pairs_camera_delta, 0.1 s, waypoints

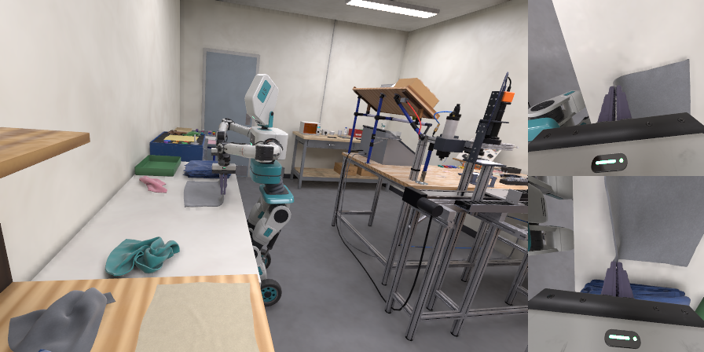R -317 -35 1913, -8 95 29, -98 -2 -18, 2. L -235 93 1528, -7 95 30, -98 -2 -17, 4. Base. Camera 1455, 9 -95 -29

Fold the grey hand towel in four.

R: position x=-28 y=-6 z=-10 rotation rx=-0.1 ry=-0.9 rz=+0.9 grip=-2 | L: position x=-20 y=-5 z=-9 rotation rx=-0.3 ry=-1.2 rz=+0.7 grip=-4 | base forward=+0 left=+0 turn_left=+0.0
